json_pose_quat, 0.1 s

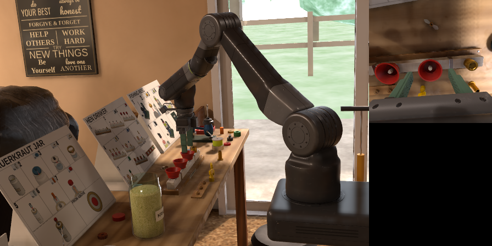R 549 -405 899, 0 0 -100, 5 -100 0, 74. Base. Camera -12 1274 1409, 31 -92 -23, -95 -30 -7
{"arm": {"position": [0.549, -0.405, 0.899], "rotation": [0.000, -1.000, -0.026, 0.000], "gripper": 0.074}, "base": [0.000, 0.000, 0.000]}

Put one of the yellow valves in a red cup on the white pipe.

{"arm": {"position": [0.549, -0.403, 0.939]}}
